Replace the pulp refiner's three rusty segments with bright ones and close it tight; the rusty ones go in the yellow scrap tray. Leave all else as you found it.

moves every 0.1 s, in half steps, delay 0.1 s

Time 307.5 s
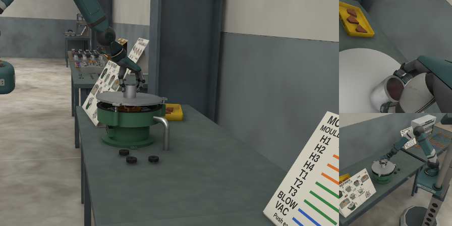C514 R462567638498600503587500549042t515520624i525578626m505575626e393445589

R497480499
hold
hold
R498492501
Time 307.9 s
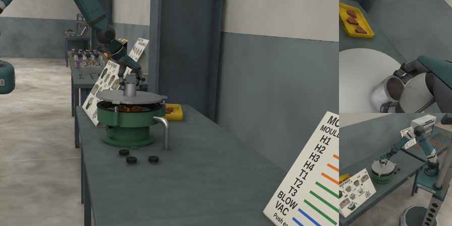C514 R462565637498600503587500549042t515520624i525578626m505575626e392444589

hold
hold
hold
hold
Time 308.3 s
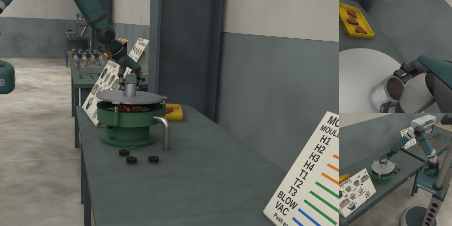C514 R462565638498600503587500549042t515520624i525578626m505575626e392444589

Rt506543482i496472492m501477491
hold
hold
R495496498504502499500
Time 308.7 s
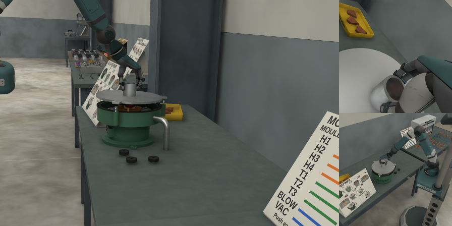C514 R462565638498600503587500549042t515519624i525577626m506575626e392444589

R494500496506504498500
R494502496507506497500
R495502498507504497500
R494502500506502498500
